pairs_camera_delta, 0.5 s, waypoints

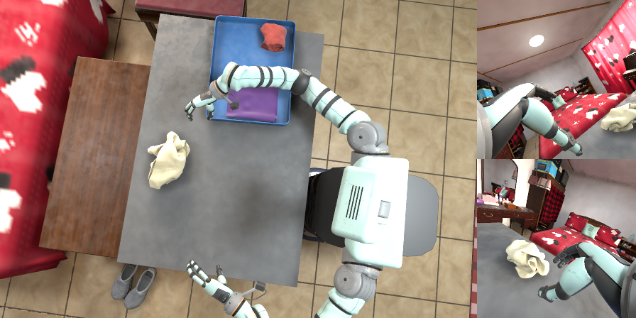R -134 -145 1117, -16 57 80, -98 1 -20, 49, tips 13 9 105, 18 71 105, 3 71 105. L -96 311 931, -43 -49 76, 73 31 61, 81, tips 13 10 103, 18 -89 104, 4 -89 105. Base. Camera 2034, 0 -12 -99

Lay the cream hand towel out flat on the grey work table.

R: position x=-41 y=-2 z=+19 rotation rx=-7.6 ry=+1.0 rz=+2.7 grip=-8 thumb thumb_x=+0 thumb_y=+7 thumb_z=+0 index index_x=+0 index_y=-5 index_z=+0 middle middle_x=+0 middle_y=-4 middle_z=+0 | L: position x=+0 y=+0 z=+1 rotation rx=+0.0 ry=-0.1 rz=-0.1 thumb thumb_x=+0 thumb_y=-1 thumb_z=+0 index index_x=+0 index_y=+0 index_z=+0 middle middle_x=+0 middle_y=+0 middle_z=+0 | base forward=+0 left=+0 turn_left=+0.0
